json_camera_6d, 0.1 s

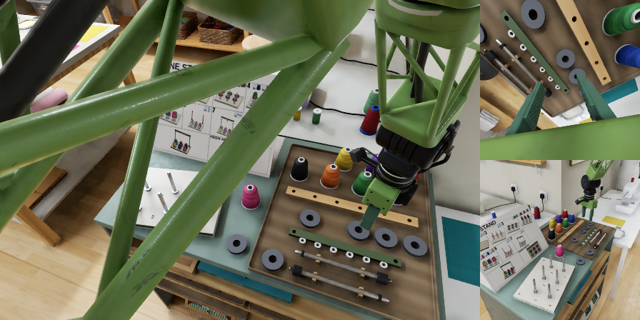R 294 122 632, 5 68 73, 66 -57 49, 58. Camera 683, -6 -68 -73
{"arm": {"position": [0.294, 0.122, 0.632], "rotation": [-0.748, -0.456, 0.482, 0.661, -0.571, 0.486], "gripper": 0.058}}

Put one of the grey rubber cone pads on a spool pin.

{"arm": {"position": [0.341, 0.128, 0.627], "rotation": [-0.833, -0.368, 0.414, 0.550, -0.634, 0.544], "gripper": 0.060}}
